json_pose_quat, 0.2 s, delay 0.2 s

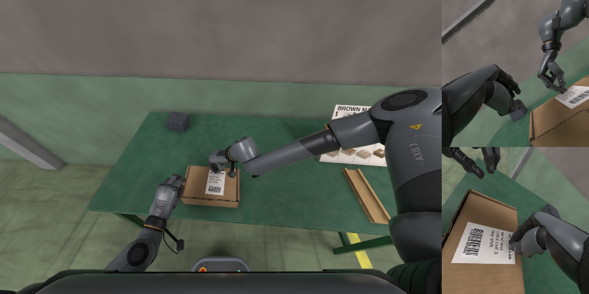R 485 17 97, 0 0 -100, 50 87 0, 0, tips 16 43 123, 24 51 125, 6 48 123, -14 43 56. L 387 149 159, 82 -17 -54, -53 11 -84, 13, tips 17 -32 123, 25 -61 124, 6 -62 124, -13 -40 67. Base. Head 0 49. Camera 127 0 666, 66 0 -75, 0 -100 0
{"right": {"position": [0.485, 0.017, 0.097], "rotation": [0.001, -0.256, -0.967, -0.001], "gripper": 0.000, "thumb": [0.016, 0.043, 0.123], "index": [0.024, 0.051, 0.125], "middle": [0.006, 0.048, 0.123], "ring": [-0.014, 0.043, 0.056]}, "left": {"position": [0.387, 0.149, 0.159], "rotation": [0.300, -0.554, 0.681, -0.373], "gripper": 0.013, "thumb": [0.017, -0.032, 0.123], "index": [0.025, -0.061, 0.124], "middle": [0.006, -0.062, 0.124], "ring": [-0.013, -0.040, 0.067]}, "base": [0.000, 0.000, 0.000], "head": [-0.002, 0.852]}

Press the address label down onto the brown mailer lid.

{"right": {"position": [0.486, 0.016, 0.095], "thumb": [0.020, 0.066, 0.112], "index": [0.023, 0.038, 0.119], "middle": [0.006, 0.040, 0.118], "ring": [-0.013, 0.042, 0.057]}, "left": {"position": [0.414, 0.204, 0.166], "rotation": [0.288, -0.552, 0.695, -0.358], "gripper": 0.012, "ring": [-0.013, -0.040, 0.066]}, "head": [-0.005, 0.854]}
